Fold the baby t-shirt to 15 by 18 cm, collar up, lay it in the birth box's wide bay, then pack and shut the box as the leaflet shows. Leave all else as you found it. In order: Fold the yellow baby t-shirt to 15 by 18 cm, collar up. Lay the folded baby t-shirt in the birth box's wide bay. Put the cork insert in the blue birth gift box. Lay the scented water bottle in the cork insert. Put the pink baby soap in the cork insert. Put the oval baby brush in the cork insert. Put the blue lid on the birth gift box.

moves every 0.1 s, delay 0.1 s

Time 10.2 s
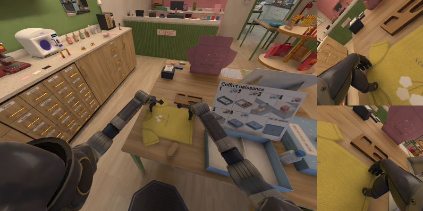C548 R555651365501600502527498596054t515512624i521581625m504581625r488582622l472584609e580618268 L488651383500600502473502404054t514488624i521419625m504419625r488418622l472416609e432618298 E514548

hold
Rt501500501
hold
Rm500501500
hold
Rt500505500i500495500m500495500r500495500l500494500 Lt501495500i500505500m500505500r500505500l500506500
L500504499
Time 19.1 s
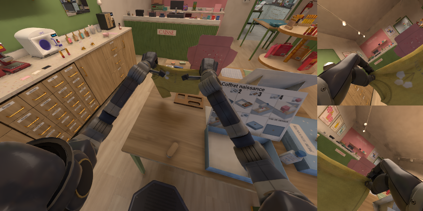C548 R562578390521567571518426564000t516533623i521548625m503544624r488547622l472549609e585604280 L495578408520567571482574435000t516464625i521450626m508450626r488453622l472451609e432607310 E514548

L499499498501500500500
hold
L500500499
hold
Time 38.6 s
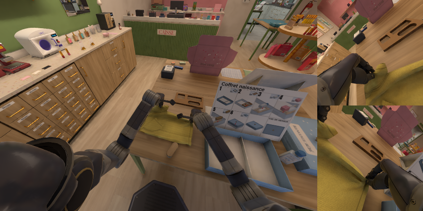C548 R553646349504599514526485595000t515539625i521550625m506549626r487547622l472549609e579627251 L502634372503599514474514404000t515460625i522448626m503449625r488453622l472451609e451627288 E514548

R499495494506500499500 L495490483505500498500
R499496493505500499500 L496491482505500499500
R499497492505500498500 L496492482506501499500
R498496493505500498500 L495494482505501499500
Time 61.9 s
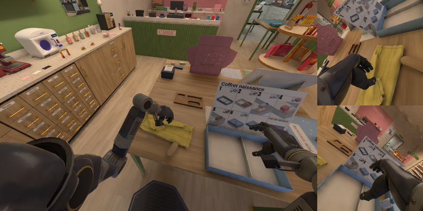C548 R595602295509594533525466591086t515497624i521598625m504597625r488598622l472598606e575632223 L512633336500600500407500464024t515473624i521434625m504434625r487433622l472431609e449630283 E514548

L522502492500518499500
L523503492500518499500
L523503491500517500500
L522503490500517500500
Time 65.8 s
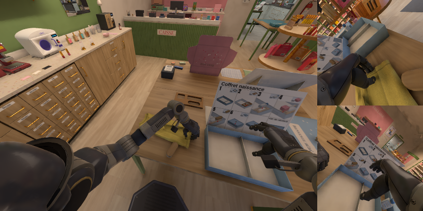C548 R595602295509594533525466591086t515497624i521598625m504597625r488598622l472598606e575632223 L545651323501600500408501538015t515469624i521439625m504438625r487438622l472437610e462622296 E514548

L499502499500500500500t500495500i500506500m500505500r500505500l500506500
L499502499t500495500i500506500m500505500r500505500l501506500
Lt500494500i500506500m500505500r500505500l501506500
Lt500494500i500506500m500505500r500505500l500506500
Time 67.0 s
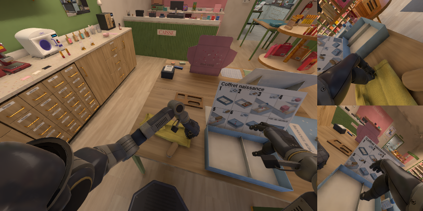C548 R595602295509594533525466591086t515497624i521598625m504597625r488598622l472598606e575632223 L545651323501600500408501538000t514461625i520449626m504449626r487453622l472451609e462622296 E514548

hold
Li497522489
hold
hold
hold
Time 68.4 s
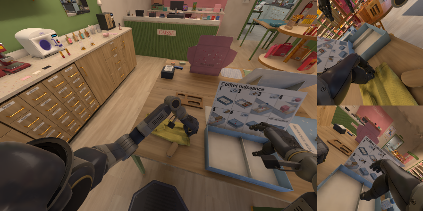C548 R595602295509594533525466591086t515497624i521598625m504597625r488598622l472598606e575632223 L543642324507600497408507538000t514460625i522449626m506448626r487453622l472451609e460622296 E514548

L496493501499500498500
L498496501499500499500
hold
hold
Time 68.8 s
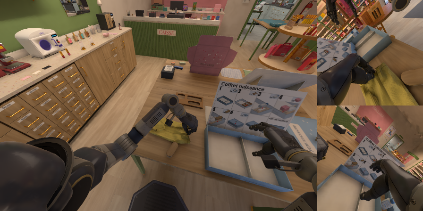C548 R595602295509594533525466591086t515497624i521598625m504597625r488598622l472598606e575632223 L542640325509599496408510538000t514460625i522449626m506448626r487453622l472451609e460622297 E514548

hold
hold
L498496499500500499500
L496491500
L493486501499500498500
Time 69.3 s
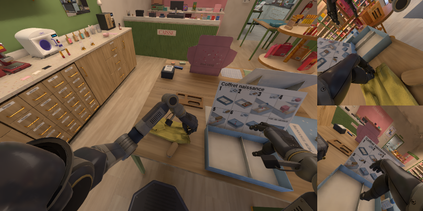C548 R595602295509594533525466591086t515497624i521598625m504597625r488598622l472598606e575632223 L542638325510599496408511538000t514460625i522449626m506448626r487453622l472451609e460622297 E514548

L491483502499500496500
L489482503499500496500
L488483503498501497500
L488484504498500497500
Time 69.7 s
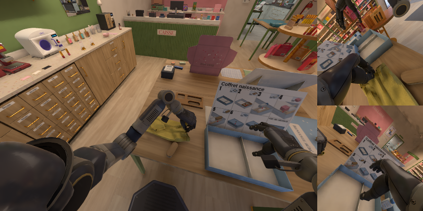C548 R595602295509594533525466591086t515497624i521598625m504597625r488598622l472598606e575632223 L538631326515599494409516538000t514460625i522449626m506448626r487453622l472451609e458621298 E514548

L487485505499500496500
L486485506499500496500
L485485506498500496500
L483486506498500497500
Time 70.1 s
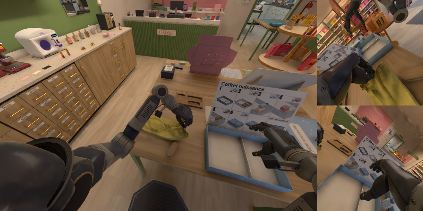C548 R595602295509594533525466591086t515497624i521598625m504597625r488598622l472598606e575632223 L533625329520598492410522537000t514460625i522449626m506448626r487453622l472451609e456621299 E514548

L481487506499500497500
L481488506499500496500
L482489506498500496500
L482491505498501497500
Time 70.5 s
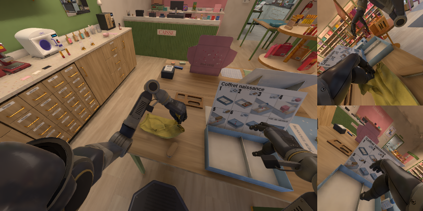C548 R595602295509594533525466591086t515497624i521598625m504597625r488598622l472598606e575632223 L525619331526596490411528537000t514460625i522449626m506448626r487453622l472451609e453621299 E514548

L482492505499500497500
L482494506499500497500
L481495507498500497500
L481496507498500497500
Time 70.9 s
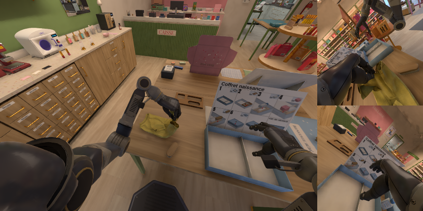C548 R595602295509594533525466591086t515497624i521598625m504597625r488598622l472598606e575632223 L518616334530594488413533536000t514460625i522449626m506448626r487453622l472451609e451621300 E514548

L481496507499500497500e487497503
L483497507499500497500e483496504
L485498506499500498500e484496504
L488499504e487496503
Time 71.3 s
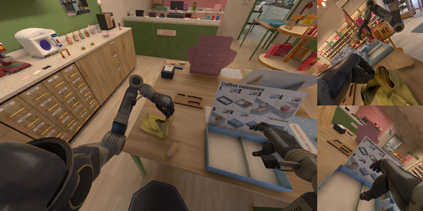C548 R595602295509594533525466591086t515497624i521598625m504597625r488598622l472598606e575632223 L510615338535593486414538535000t514460625i522449626m506448626r487453622l472451609e445619301 E514548

L491500503500500499500e490497502
L495500501
L498499499
hold
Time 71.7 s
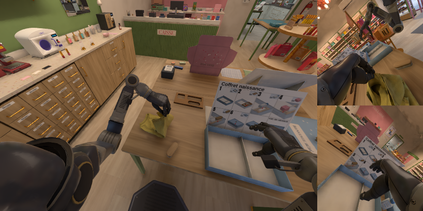C548 R595602295509594533525466591086t515497624i521598625m504597625r488598622l472598606e575632223 L507615339536592486415539535000t514460625i522449626m506448626r487453622l472451609e442619301 E514548

hold
hold
hold
hold
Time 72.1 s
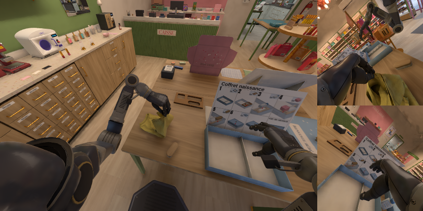C548 R595602295509594533525466591086t515497624i521598625m504597625r488598622l472598606e575632223 L507615339536592486415539535000t514460625i522449626m506448626r487453622l472451609e442619301 E514548

hold
L505500496
L512500493500500502500
L520502491501500504500
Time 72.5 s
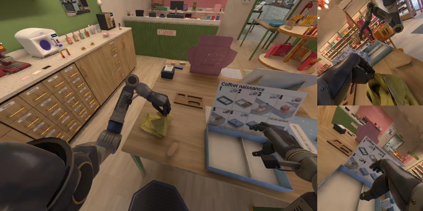C548 R595602295509594533525466591086t515497624i521598625m504597625r488598622l472598606e575632223 L509615338535592485415538535000t514460625i522449626m506448626r487453622l472451609e443619301 E514548

L527504489502500504500
L529505488502500504500
L528505487502500504500
L526508487502500505500
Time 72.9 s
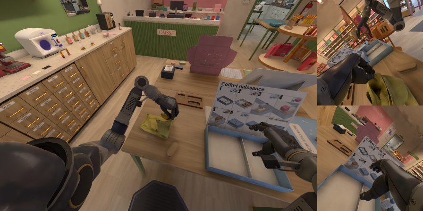C548 R595602295509594533525466591086t515497624i521598625m504597625r488598622l472598606e575632223 L520617334529595488412532536000t514460625i522449626m506448626r487453622l472451609e448619302 E514548

L525512487503500505500
L525514488503500504500
L525516488502500504500
L523520490502500505500
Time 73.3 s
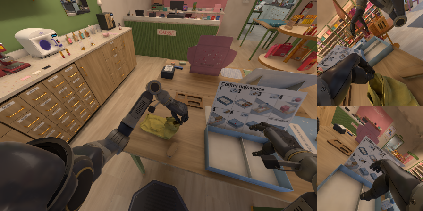C548 R595602295509594533525466591086t515497624i521598625m504597625r488598622l472598606e575632223 L531623329522597491410524538000t514460625i522449626m506448626r487453622l472451609e452619301 E514548

L520523492502500505500
L518525493502500504500
L517527493503500504500
L516527493503500505500
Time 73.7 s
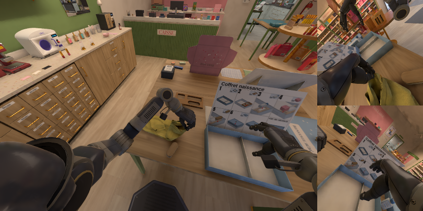C548 R595602295509594533525466591086t515497624i521598625m504597625r488598622l472598606e575632223 L540633325514599493409516538000t514460625i522449626m506448626r487453622l472451609e456620300 E514548

L513527494503500506500
L510525495503500506500
L508521496503500506500
L504515496502500505500
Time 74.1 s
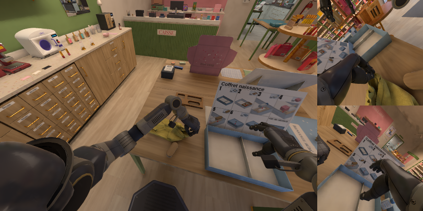C548 R595602295509594533525466591086t515497624i521598625m504597625r488598622l472598606e575632223 L546645323505600497408505539000t514459625i522449626m506448626r487453622l472451609e460620300 E514548

L501510497502500503500
L500505498
hold
hold
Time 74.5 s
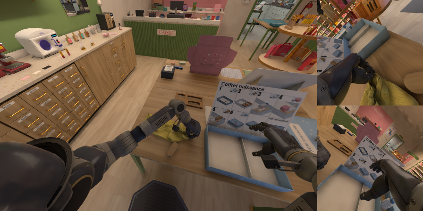C548 R595602295509594533525466591086t515497624i521598625m504597625r488598622l472598606e575632223 L547649323501600500408501539000t514459625i522449626m506448626r487453622l472451609e460620299 E514548

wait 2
Lt505472486i498514493m499506495r500496500l499496501
Lt502495496i499497499m498493499r499487501l498489501
Lt501514499i498488499m498486499r500480500l500479501
Lt500518500i496482500r500485500l501483500
Lt501521501i497482499m500488500r501492499
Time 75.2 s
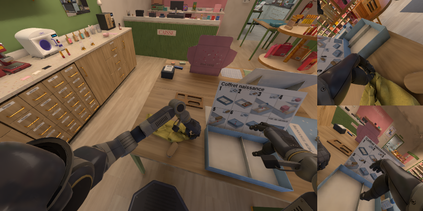C548 R595602295509594533525466591086t515497624i521598625m504597625r488598622l472598606e575632223 L546649323501600500408501539008t515464623i522442625m504439625r487438622l471436610e460620299 E514548

Lt500509501i499491500m500494500r501495500l501496499
Lt500502500i500498500
Lt500498500
Ll500499500
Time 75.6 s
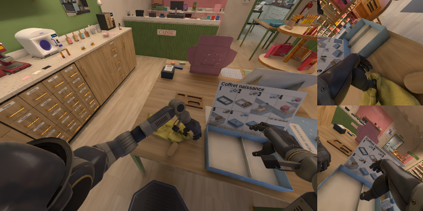C548 R595602295509594533525466591086t515497624i521598625m504597625r488598622l472598606e575632223 L546649323501600500408501539031t515477624i521430625m504430625r488431622l473429609e460620299 E514548

hold
L501493498500499501500
L502486497e502494508
L499477499501499500500
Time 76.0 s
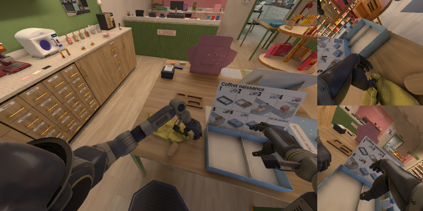C548 R595602295509594533525466591086t515497624i521598625m504597625r488598622l472598606e575632223 L547646322500600500408500538030t515476624i521430625m504430625r488430622l472428609e461619301 E514548

L494471503501498500500
L486469508500498500500
L479470512499498500500
L476474514
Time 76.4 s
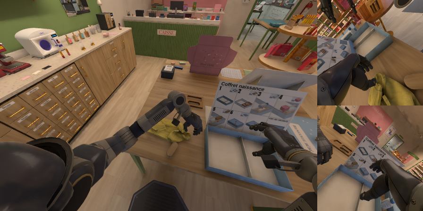C548 R595602295509594533525466591086t515497624i521598625m504597625r488598622l472598606e575632223 L542634326500600500406500535030t515476624i521430625m504430625r488430622l472428609e459616304 E514548

L475480515500498500500
L475485515
L474488515500499501500
L473489515500499501500
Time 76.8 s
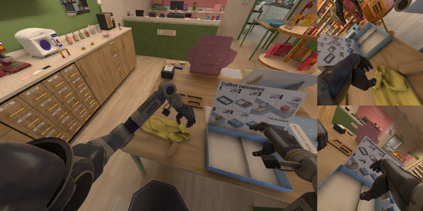C548 R595602295509594533525466591086t515497624i521598625m504597625r488598622l472598606e575632223 L531626333500600500406500533030t515476624i521430625m504430625r488430622l472428609e455614307 E514548

L472490515500498500500
L471491517500498500500
L470492518
L472494518500499500500
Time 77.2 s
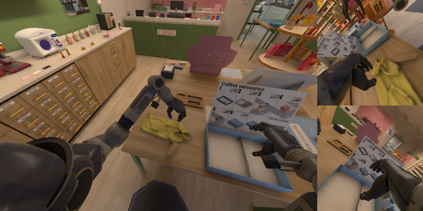C548 R595602295509594533525466591086t515497624i521598625m504597625r488598622l472598606e575632223 L519622340500600500405500531030t515476624i521430625m504430625r488430622l472428609e449613308 E514548

L475497517
L480499513500499500500
L485499509
L491499504
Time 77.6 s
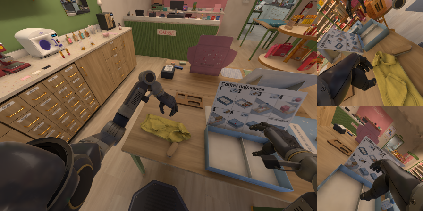C548 R595602295509594533525466591086t515497624i521598625m504597625r488598622l472598606e575632223 L510622346500600500405500530030t515476624i521430625m504430625r488430622l472428609e446612309 E514548

hold
hold
hold
R495500500499497500500t500507500i500492500m500492500r500493500l501494503 L504501498
R491501501499494500500t500512500i500487500m500488500r500489500l501490503 L509502497
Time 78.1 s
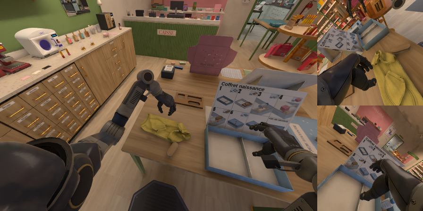C548 R594602295509594532525466591085t515497624i521597625m504597625r488597622l472598606e576631223 L509622347500600500405500530030t515476624i521430625m504430625r488430622l472428609e446612309 E514548

R487503502498491500500t500511500i500488500m500488500r500489500l500490503 L515504496500501500500
R482505504496488501500t500511500i500488500m500488500r500489500l500489501 L519506496e507497503
R480507505496487501500t500510500i500488500m500488500r500489500l500487500 L520507496500501500500
R480509505496487500500t500510500i500488500m500488500r500488500l500489500 L520506495501502500500
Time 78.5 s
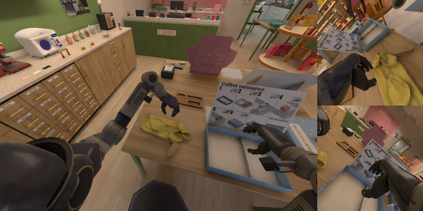C548 R588604296503596529511471595055t515511625i521581625m504581625r488583622l473583609e577631224 L516624346500600500405500531030t515476624i521430625m504430625r488430622l472428609e449611310 E514548

R480509505496487500500t500509500i500493500m500495500r500489500l500496500 L518505495
R479508505496486500500t500508500i500495500m500495500r500494500l500495500 L517504495500501500500
R479508505496486500500t500502500m500498500r500496500 L517505495500501500500
R479510506495487499500t501513497i500490498m500493499l500497500 L517505495500501500500
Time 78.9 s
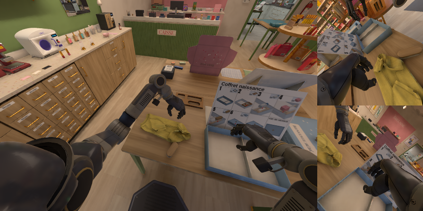C548 R579608299498597523491477597035t515522625i521571625m504572625r488571622l473574609e579631225 L525627344499600500406499533030t515476624i521430625m504430625r488430622l472428609e453611310 E514548

R478511507495487499500t500504499i500498500m500499500 L515505495500502500500
R478511506496487499500t501515497i500493499m500496499 L513505495
R478511505496487499500t499496501i500504501m500501500 L512504495
R478511505496487499500e508497505 L512503496500501499500
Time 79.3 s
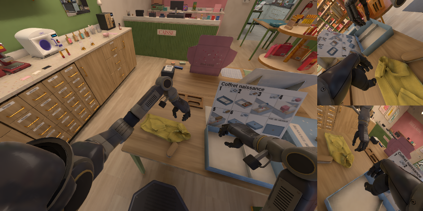C548 R569613301496599515471484595019t516532623i521565625m504568625r488570622l472572609e580630228 L532629342499600500406499535030t515476624i521430625m504430625r488430622l472428609e456610310 E514548

R478511506496487498500e510496507 L512504496
R478512506495487498500e508496509 L511504496501501500500
R477513506495487498500e506497510 L510505496500501500500
R477514506496488497500e505497510 L510504497500501500500
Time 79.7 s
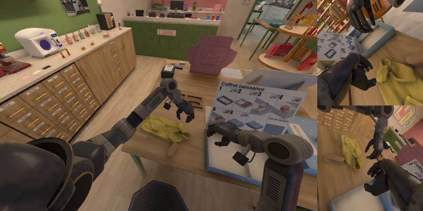C548 R560619304496600507452492588029t515525624i521569625m504569625r488570622l472572609e584628232 L537631340499600500407499537030t515476624i521430625m504430625r488430622l472428609e459610310 E514548

R479513505497489497500 L508503497
R482511504497490498500 L506503497
R485509503498492499500 L504503497500501499500
R489507502499495499500 L503502498
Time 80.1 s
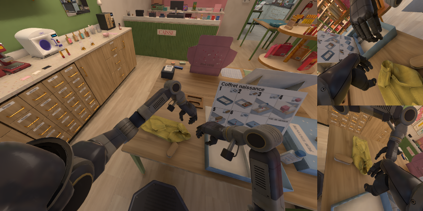C548 R552624306500600501439499579029t515525624i521569625m504569625r488570622l472572609e586627235 L541633339499600500407499537030t515476624i521430625m504430625r488430622l472428609e461610310 E514548

R494503500 L502501499
hold
R499499499500500500500
hold
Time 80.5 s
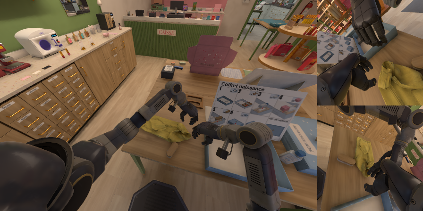C548 R550626307500600500436500577029t515525624i521569625m504569625r488570622l472572609e585627236 L542634339500600500408500538030t515476624i521430625m504430625r488430622l472428609e462610310 E514548

Rm500501500r500498500l500498500 L498499499
R499500500t501506499i500497499m500499500 L493497502
R498500500t500501500i500498500 L486494506
R495501501t501507499i500496500 L478491511
